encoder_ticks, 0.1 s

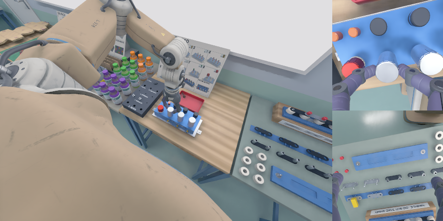R joints 132 3 136 75 53 52 102, 452 -432 275, 0 0 -100, 0 100 0, 126, tips 0 -74 146, 0 74 147. L joints 102 38 -123 114 -63 -2 -104, 343 283 67, 0 1 -100, 6 -100 -1, 26, tips 0 21 145, 0 -21 146. Torso joints 605. Base. Head 44 55. Camera 69 50 574, 41 40 -82, 70 -72 0
3552,2077,3596,2907,2652,2636,3211,126,0,-74,146,0,74,147,3212,2485,651,3347,1326,2027,864,26,0,21,145,0,-21,146,605,0,0,2048,2549,2675

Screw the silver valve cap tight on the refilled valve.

3552,2077,3596,2907,2652,2636,3211,126,0,-74,146,0,74,147,3215,2484,644,3346,1333,2032,757,11,0,-13,126,0,27,113,605,0,0,2048,2549,2675
